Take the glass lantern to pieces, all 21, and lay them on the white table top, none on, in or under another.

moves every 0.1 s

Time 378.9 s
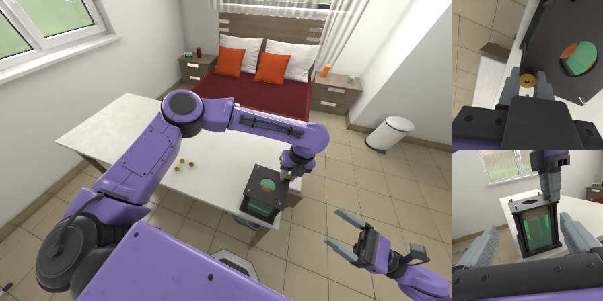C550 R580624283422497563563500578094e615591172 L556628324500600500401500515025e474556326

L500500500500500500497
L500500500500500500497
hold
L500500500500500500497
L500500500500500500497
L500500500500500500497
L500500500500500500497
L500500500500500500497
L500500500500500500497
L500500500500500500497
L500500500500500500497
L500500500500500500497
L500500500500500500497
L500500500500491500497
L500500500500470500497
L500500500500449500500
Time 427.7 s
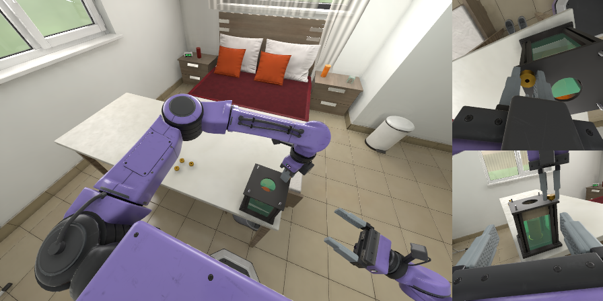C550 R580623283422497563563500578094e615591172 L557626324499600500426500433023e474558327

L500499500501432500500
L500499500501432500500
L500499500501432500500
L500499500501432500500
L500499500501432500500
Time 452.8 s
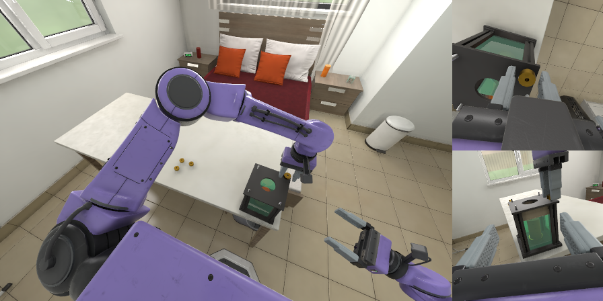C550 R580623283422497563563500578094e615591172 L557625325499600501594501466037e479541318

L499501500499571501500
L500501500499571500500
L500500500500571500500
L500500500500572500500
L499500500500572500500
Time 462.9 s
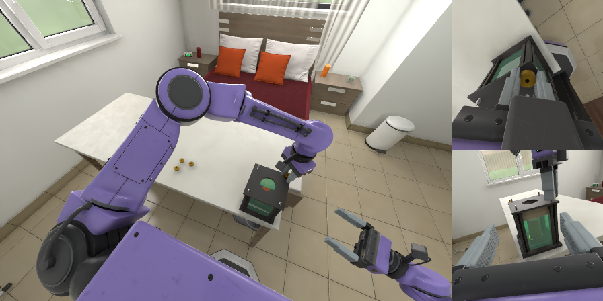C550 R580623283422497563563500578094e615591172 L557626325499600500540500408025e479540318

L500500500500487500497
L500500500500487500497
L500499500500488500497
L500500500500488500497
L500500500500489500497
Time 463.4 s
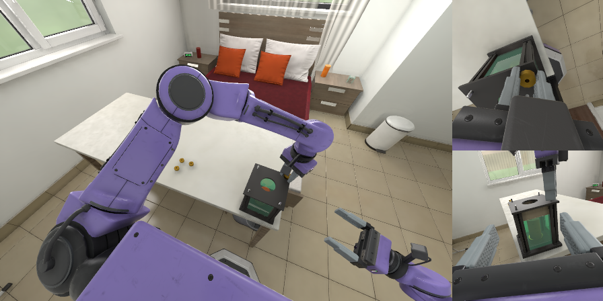C550 R580623283422497563563500578094e615591172 L557626325499600500557500418025e480538316

L500500500500493500497
L500499500500497500497
L500499500500499500497
L500500500500500500497
L500500500500500500497
L500500500500492500497
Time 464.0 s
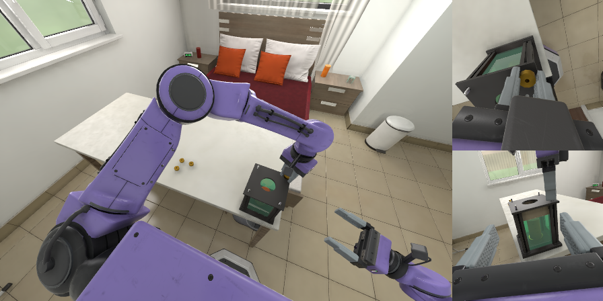C550 R580623283422497563563500578094e615591172 L557626325499600500560501420025e481538315

L500500500501470500497
L500500500501459500500
L500499500501466500500
L500499500500465500500
L500500500500453499500
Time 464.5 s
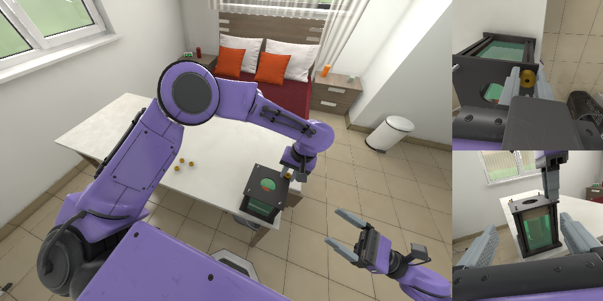C550 R580623283422496563563500578094e615591172 L557626325499600500590501457025e484533310

L500500500501439499500
L500500500500500500500
hold
L500500500499525500497
L500500500499506500497
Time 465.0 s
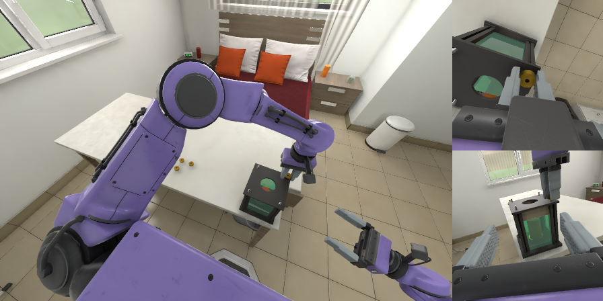C550 R580623283422497563563500578094e615591172 L557626325499600500596501473025e485531307

L500500500500501500500
L500500499500500500514
L500500499500500500512
hold
hold
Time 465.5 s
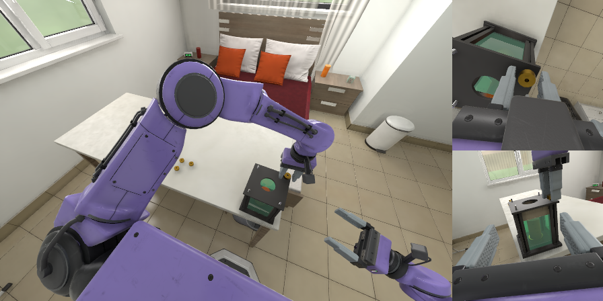C550 R580623283422497563563500578094e615591172 L557626324499600500596501473037e485532307

hold
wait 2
Le492509514
Le486519526
Le482528534
Le482533533
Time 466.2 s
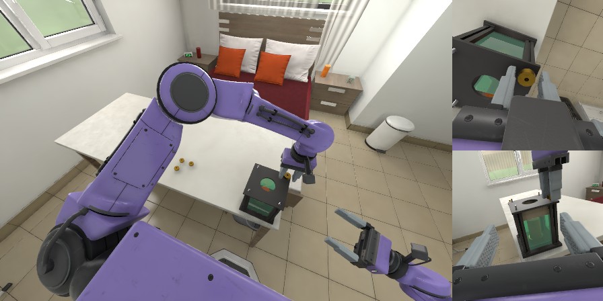C550 R580623283422496563563500578094e615591172 L556626324499600500596501473037e481537315

Le484537530
L500500500e486542527
Le488544523
Le490546519
hold
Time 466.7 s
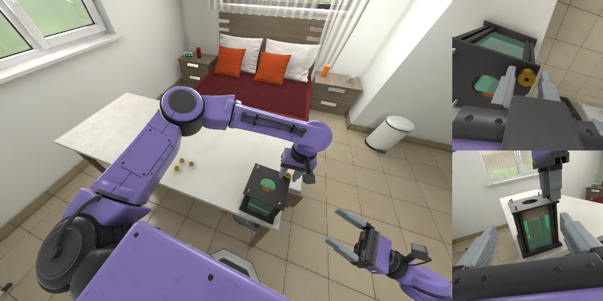C550 R580623283422497563563500578094e615591172 L557626324499600500596501473037e475555326

Le497517505
hold
hold
hold
hold
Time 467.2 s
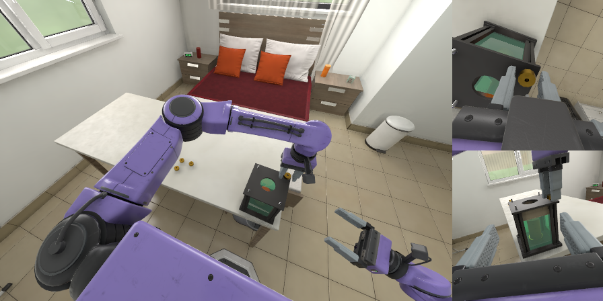C550 R580623283422496563563500578094e615591172 L557626325499600500596501473037e474560328

L500500500500509500500
L500500500500532500500
L499500500500554500500
L499500501499567500500
L499500501499570500500
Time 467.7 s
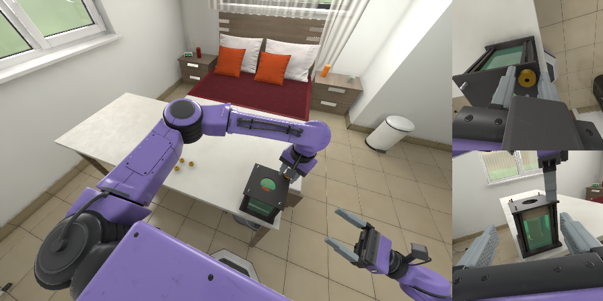C550 R580623283422497563563500578094e615591172 L556626325499600500559501420037e473562328

L500500500499571500500
L501500500500571500500
L500500500500572500500
L500500500500571500500
L499499500500571500500
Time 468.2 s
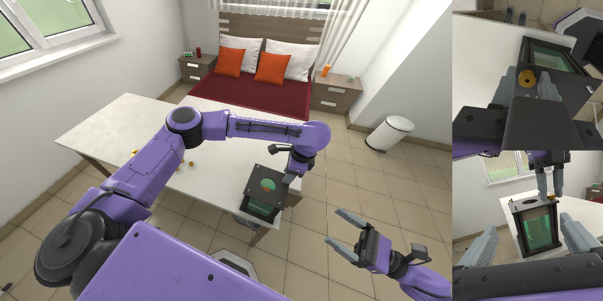C550 R580623283422497563563500578094e615591172 L557626324499600500454500411037e473568329

L500500500500571500500
L500500500500571500500
L500500500500571500500
L499500500500571500500
L499500500500562500500
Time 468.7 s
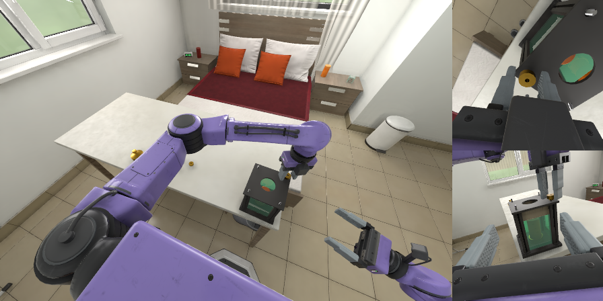C550 R580623283422497563563500578094e615591172 L556626324500600501400500491037e473574329

L500500500500539500500
L500500500500517500500
hold
hold
hold
L500500500500500500497
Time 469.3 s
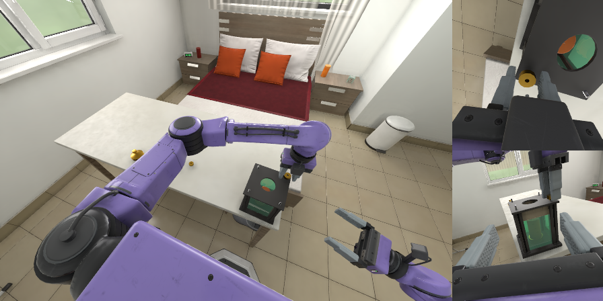C550 R580623283422497563563500578094e615591172 L556626324500600501403500526037e473576329

L500500500500500500497
L500500500500500500497
hold
L500499500500500500497
hold
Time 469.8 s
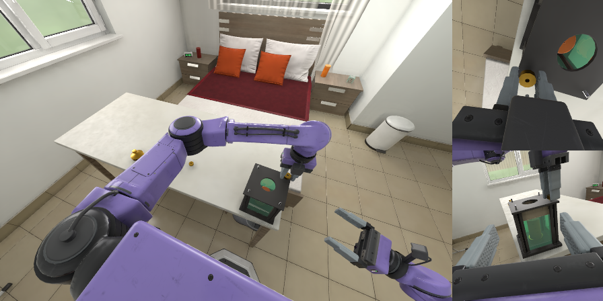C550 R580623283422497563563500578094e615591172 L557626324500600501403500526028e473576329

L500500500500500500497
hold
L500500500500500500497
hold
L500500500500500500497
L500500500500500500497
L500500500500500500497
L500500500500500500497
L500500500500500500497
L500500500500500500497
L500500500500500500497
L500500500500500500497
L500500500500500500497
L500500500500498500497
L500500499500480500497
L500500499500457500497
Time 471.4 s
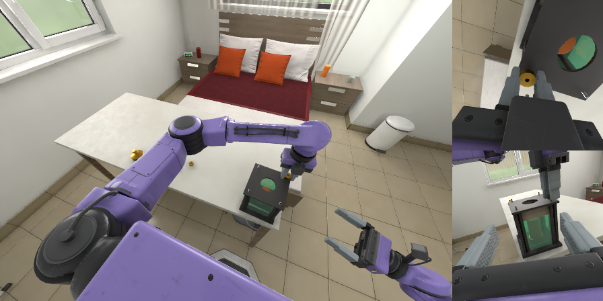C550 R580623283422497563563500578094e615591172 L557626324500600501402500519025e473575329

L500500499500439500500
L500500500501432500497
L500500500501429500500
L500500500500505500500
hold
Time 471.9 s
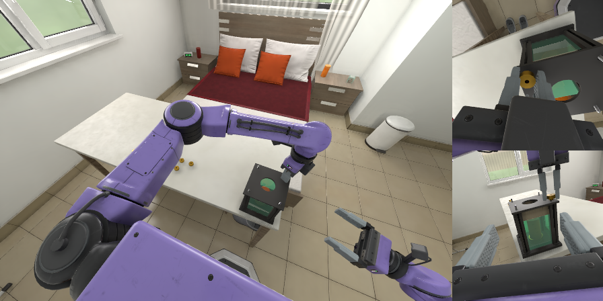C550 R580623283422496563563500578094e615591172 L557626324499600501419500442024e473564328

hold
hold
L500499500500501500497
L500500500500500500513
hold
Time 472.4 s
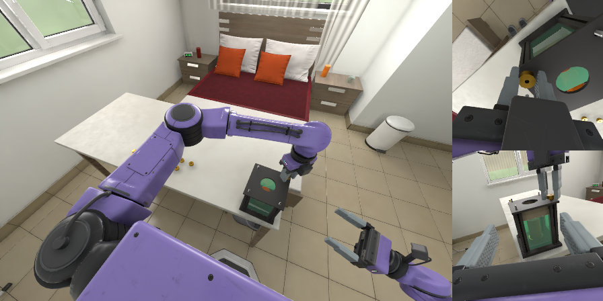C550 R580623283422496563563500578094e615591172 L557626324499600501406500467027e473566329

hold
hold
L500500500500509500500
L500500500500530500500
L499499500500551500500
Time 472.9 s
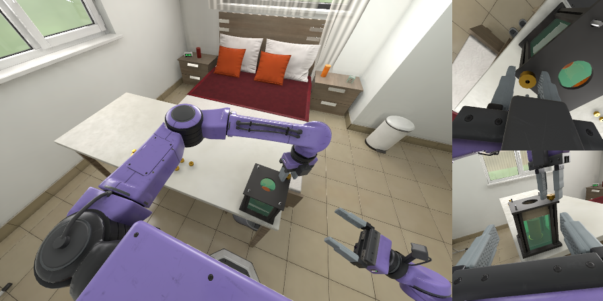C550 R580623283422496563563500578094e615591172 L557626324500600501401500488037e473566329

L499499501499562500500
L500499501499566500500
L500500501500558500500
L500500500500537500500
L500500500
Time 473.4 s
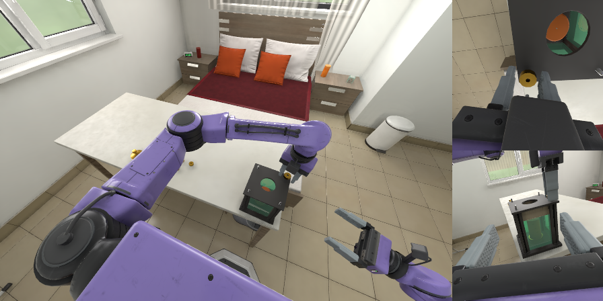C550 R580623283422497563563500578094e615591172 L557626324500600500423500564037e473572329

hold
hold
hold
L500500500500500500497
L500500500500500500497
L499500500500500500497
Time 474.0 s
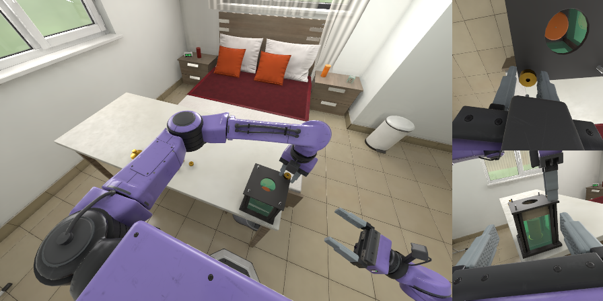C550 R580623283422496563563500578094e615591172 L557626324500600500424500565032e473572329

hold
L499500500500500500497
hold
L500499500500500500497
hold
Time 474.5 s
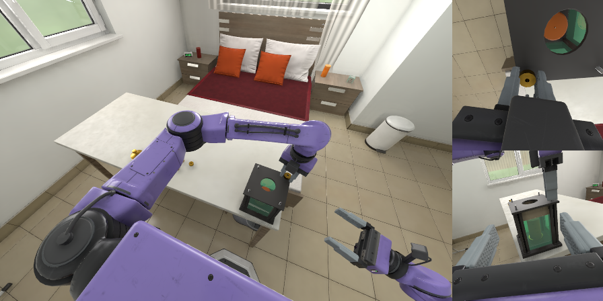C550 R580623283422497563563500578094e615591172 L556626324500600500424500565026e473572329

L501500500500500500497
hold
L500500500500500500497
L500500500500500500497
L500500500500500500497
L500500500500500500497
L500500500500500500497
L500500500500500500497
L500500500500500500497
L500500500500500500497
L500500500500500500497
L500500500500500500497
L500500500500500500497
L500500500500500500497
L500500500500500500497
L500500500500500500497
L500500500500498500497
L500500500500494500497
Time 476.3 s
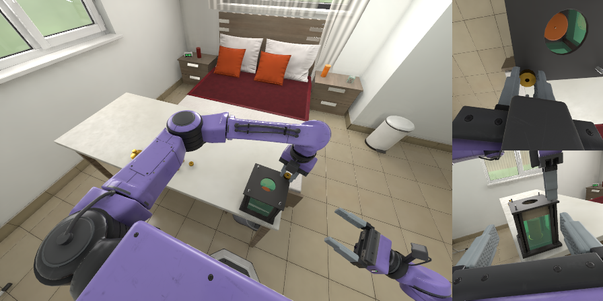C550 R580623283422497563563500578094e615591172 L556626324500600500423500564025e473572329

L500500500500490500497
L500500500500488500500
L500500500500487500500
L500500500500487500500
L500500500500487500500
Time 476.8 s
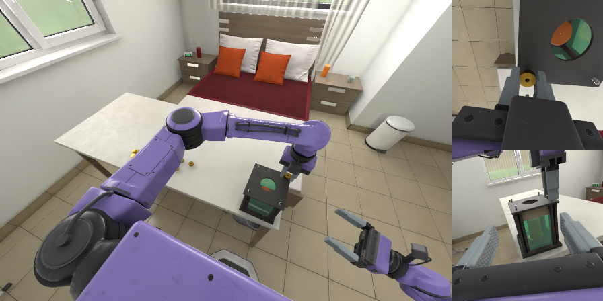C550 R580623283422497563563500578094e615591172 L556626324500600500412500548025e473569329

L500500500501487500500
L500500500501487500500
L500500500500487500500
L500500500500487500500
L500500500500487500500
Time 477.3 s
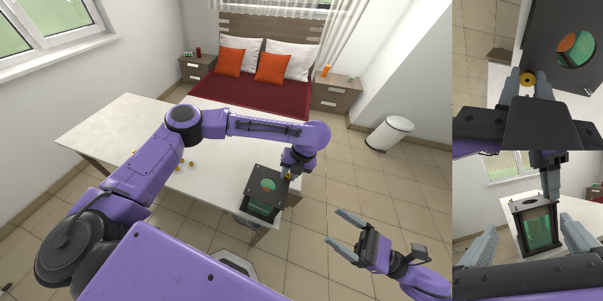C550 R580623283422496563563500578094e615591172 L557626324500600501404500529025e473567329

L500500500500488500500
L500500500500488500500
L500500500500487500500
L500500500500487500500
L500500500500487500500
